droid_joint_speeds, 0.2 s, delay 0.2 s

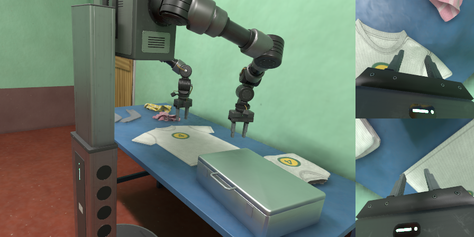R joints 71 25 -109 79 -60 -11 80, 515 -228 107, 0 0 -100, -89 45 0, 48. L joints 63 21 -102 63 -59 -12 39, 536 230 61, 0 0 -100, 100 -4 0, 55. Torso joints 931. Base. Camera -501 -994 541, 61 74 -29, 78 -61 8

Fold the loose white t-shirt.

[-0.04, -0.17, -0.28, -0.26, 0.28, 0.17, -0.50, 0.61, -0.04, -0.05, -0.02, -0.12, 0.05, 0.03, -0.06, 0.57, -0.008, 0.000, 0.000, 0.00]
